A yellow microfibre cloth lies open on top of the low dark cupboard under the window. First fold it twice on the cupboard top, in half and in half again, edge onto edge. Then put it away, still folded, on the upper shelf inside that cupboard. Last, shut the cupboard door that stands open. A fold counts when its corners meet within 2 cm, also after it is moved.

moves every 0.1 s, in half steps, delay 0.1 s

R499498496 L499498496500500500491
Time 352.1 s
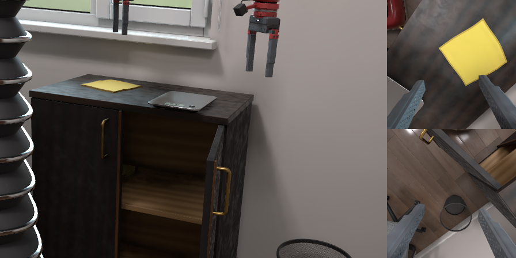C515 R548552584500600500454500589080e529454547 L441541687500600500454500589080e433479639

L491508498502512500500e481518498
L479530499506532501482e461540493
L467550498510550500500e443556487
R498496499 L460564497510558498491e442560481
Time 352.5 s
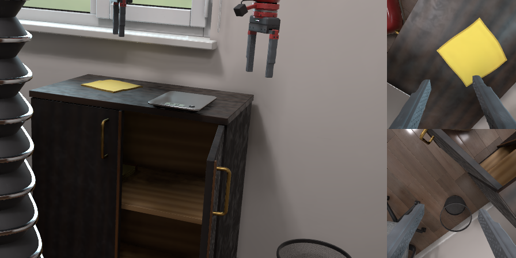C515 R548552584500600500454500589080e529454547 L439544687500600502463498593062e431481639

L460564495510560498500
L462564495510560498492
L462564497512560499500
L463562499512560499491
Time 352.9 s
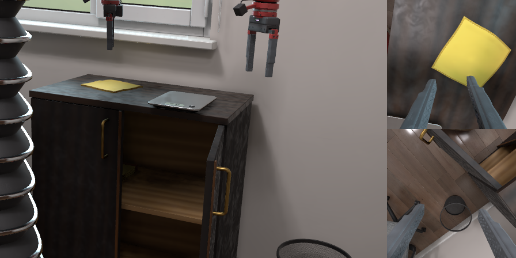C515 R547552584500600500454500589080e529454547 L433556687502600507497493600045e421491635

L462564497512562499500
L462564497512562499491
L460562497512560499500
L461562499512560499500
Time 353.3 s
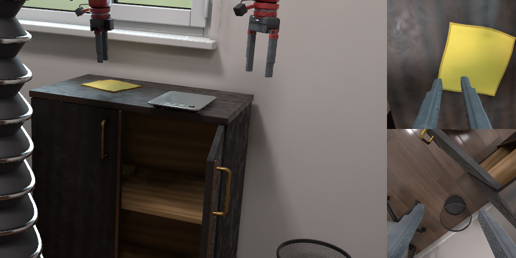C515 R547552584500600500454500589080e529454547 L426567687506599512532487594027e414499631

L468550497508548500500
L481530496506530499500
hold
hold
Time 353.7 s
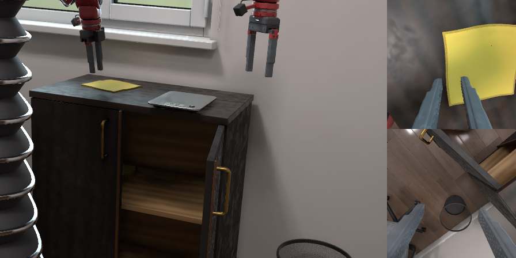C515 R547552584500600500454500589080e529454547 L422575687510599514555483582027e410504628

L500496498
hold
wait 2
L499494496
hold
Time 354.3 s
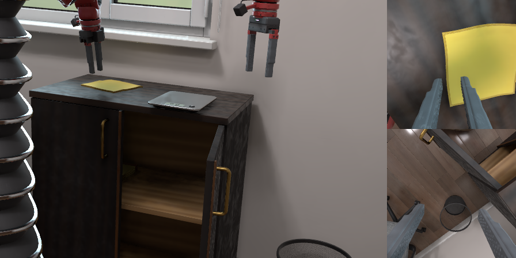C515 R547552584500600500454500589080e529454547 L422575687510598514555483581027e409505628

L499494496
hold
hold
L500522500
L502546501
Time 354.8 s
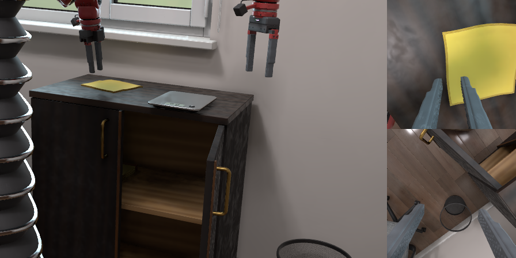C515 R547552584500600500454500589080e529454547 L422575687510598514555483581027e409504628

L503562503500502500500
L503560505
L502554500
L502542500
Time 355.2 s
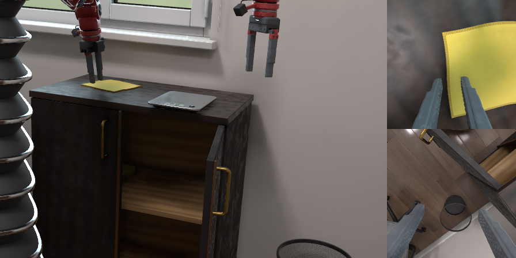C515 R547552584500600500454500589080e529454547 L422585688511599514556483581027e413508629

L499526496
hold
hold
hold
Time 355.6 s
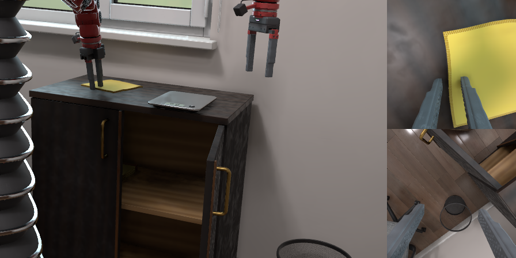C515 R547551584500600500454500589080e529454547 L422589688510599514556483581027e415510630

hold
L502500501502500500495
L503500503502500500489
L505500505
L504498507500500500493
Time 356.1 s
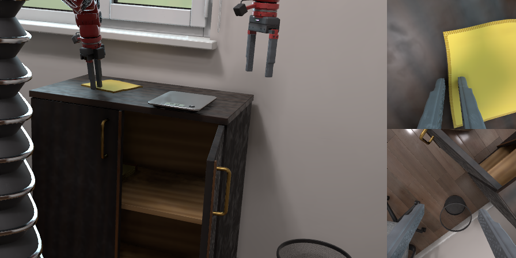C515 R547551584500600500454500589080e529454547 L422590688510598514556483581016e415510630

L506498507
L503498505500500500497
L503498503
L502500501500500500503
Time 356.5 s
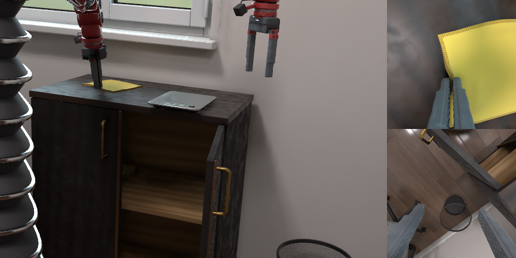C515 R547552584500600500454500589080e529454547 L423590690510598514556483581004e417509631

hold
L500500500
hold
L500498498500500500495
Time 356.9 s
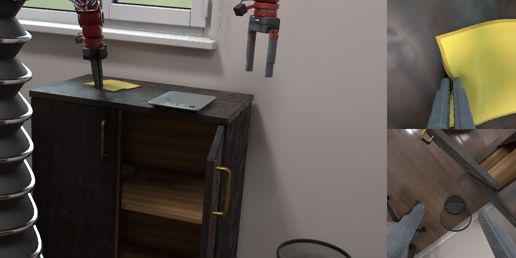C515 R547552584500600500454500589080e529454547 L424590690510598514556483581005e418509632

hold
hold
hold
L497496495
L494482483502498500500
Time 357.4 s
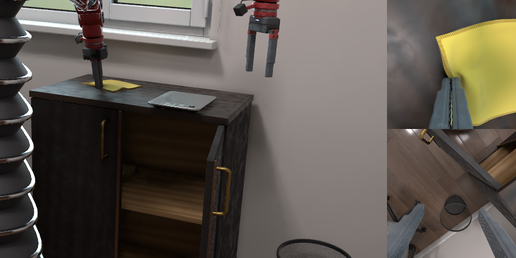C515 R547551584500600500454500589080e529454547 L424590690510598514556483581002e418509632

L492468465502496500500
L488468439500488500500
L487476421500482500500
L486488405498476500500
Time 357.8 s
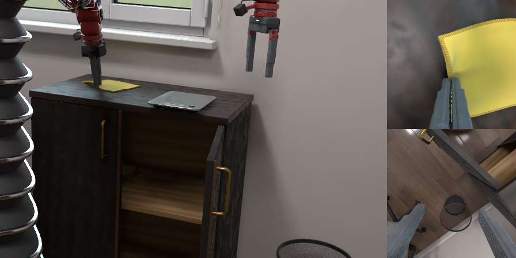C515 R547552584500600499454500589080e529454547 L423586686509598515554482582001e412510626

L486494398500472498500
L486496397498470499500
L486498397498470499500
L486498397498472499500
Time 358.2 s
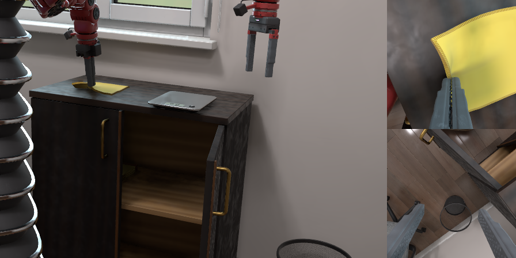C515 R547552584500600500454500589080e530454547 L420585670506598517541482589001e400513611

L485498401500472498500
L489496429500480498500
hold
hold
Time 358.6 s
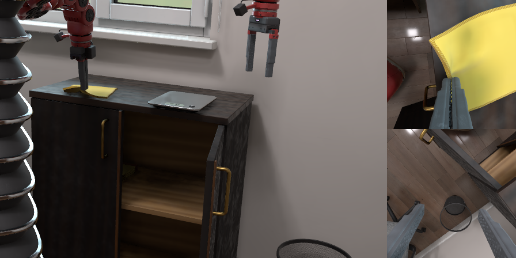C515 R547551584500600500454500589080e530454547 L418584655504598518527482595001e393514598

R500498498
hold
hold
hold
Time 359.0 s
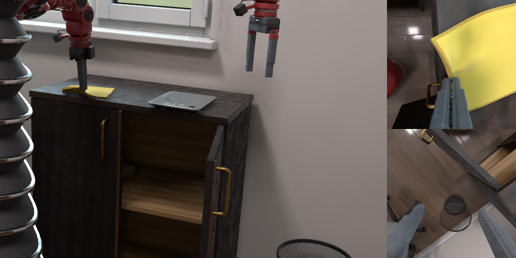C515 R547552584500600500454500589080e529454547 L418585653504598517525482595001e393514597

hold
hold
L500496500500498498500
L501484506494488485500
L500472516492476473500
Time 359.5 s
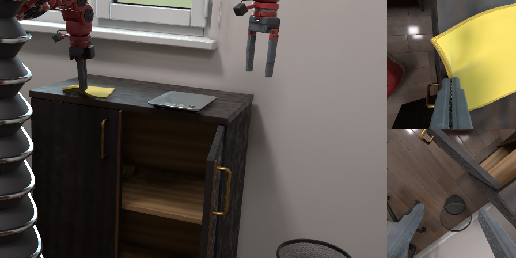C515 R547551584500600500454500589080e530454547 L418584653505598517524483595001e393514597

L501462531489470470500
L500458543488474476500
L504458552488484484500
L505458565490494494500
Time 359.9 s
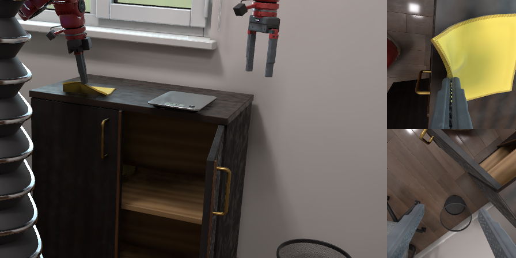C515 R547551584500600500454500589080e529454547 L418579659518598512507487599001e391513602

L506470568491498498500
L507482574492500500500
L506496577492498500500
L505504575492500502500
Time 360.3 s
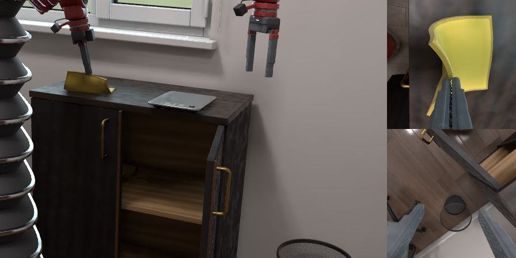C515 R547551584500600500454500589080e530454547 L419575671520598507505492600001e396509616

L506504552
L502502524499500502500
hold
hold
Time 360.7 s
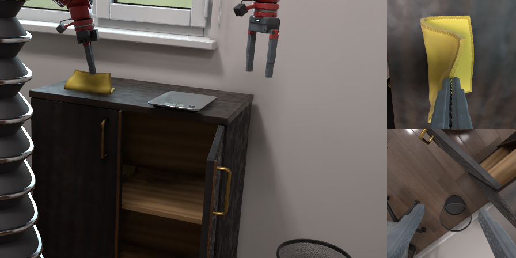C515 R548552584500600500454500589080e529454547 L420576680520598503505496600001e404505628

hold
hold
hold
hold
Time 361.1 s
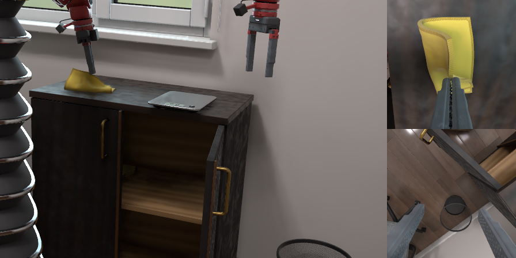C515 R547551584500600500454500589080e530454547 L420576680520598504505495600001e404505628

hold
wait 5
L500498502
L498510517498500500500
L500524533496498501500
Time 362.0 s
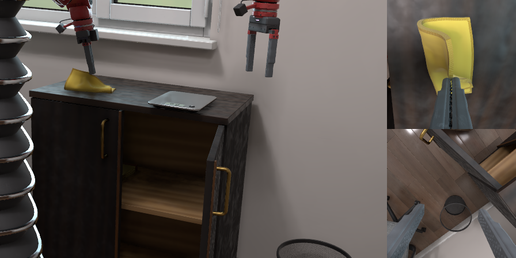C515 R547551584500600500454500589080e529454547 L420576680519598504505495600001e404505628

L500534543494498501500
L503538540494500501500
L505536530496502501500
L504532518
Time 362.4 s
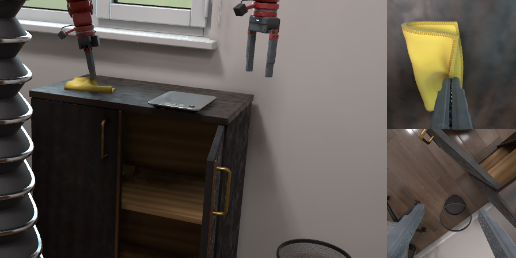C515 R547552584500600500454500589080e529454547 L420582687520598500504499600001e413501638

L499520506
L498508500500500502500
hold
hold
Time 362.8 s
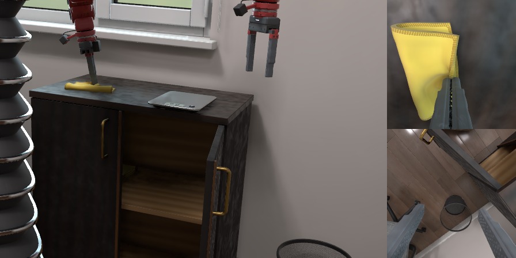C515 R547551584500600500454500589080e529454547 L420586689520598499505500600001e416498645

L500498498
hold
L498496499499500496500
L494494501500500490500
L493492504498500484500
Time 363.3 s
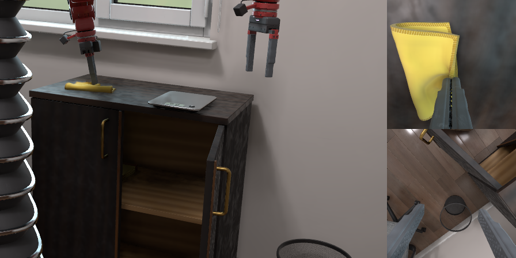C515 R547552584500600500454500589080e529454547 L420586689520598499505500600001e416498645

L489488507499500480500
L490484511500500484500
L492488502
hold
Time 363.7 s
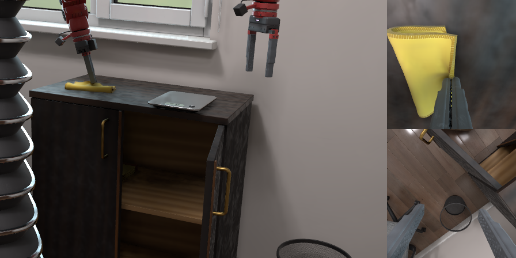C515 R547552584500600500454500589080e529454547 L419585690529596498505500600001e408494649

hold
hold
L500496498
hold
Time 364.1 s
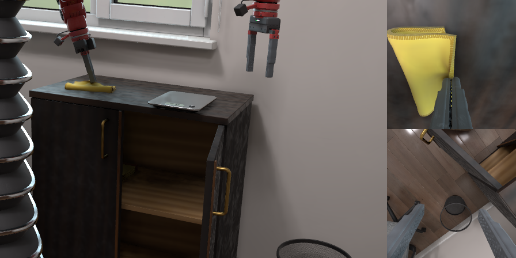C515 R548552584500600500454500589080e530454547 L419585691530595498505500600001e407493650

L497496497
hold
hold
hold
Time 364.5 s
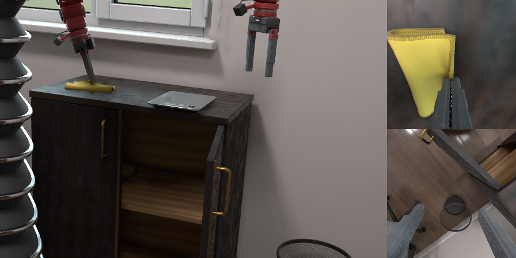C515 R547551584500600500454500589080e529454547 L418585691531595498505500600001e406493650

L504498489
L502500483500500500515e516500496
L502500483
hold
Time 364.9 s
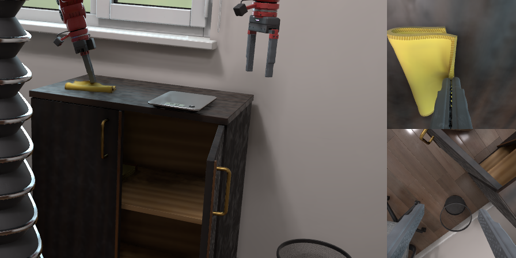C515 R547551584500600500454500589080e530454547 L419585690531595498505500600001e408494649

hold
L499492496
L498470499500498500500
L494446501500490498503
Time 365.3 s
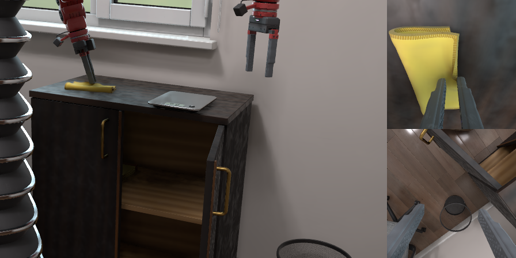C515 R547552584500600500454500589080e529454547 L419585689530595498505500600016e409493649

L487442499497470497500
L480458492494448493503
L472478486492428492500
L467490483490418492504
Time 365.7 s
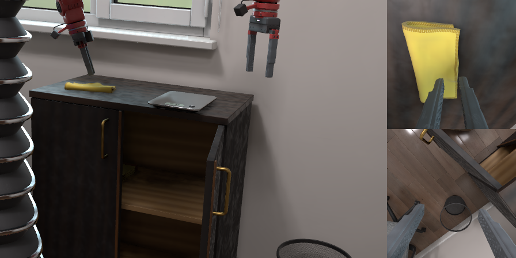C515 R548552584500600500454500589080e530454547 L417577689532595502491501600022e410483650

L465494484490412492500
L465496482490412492503
L467496483489412490500
L465498482489412490503
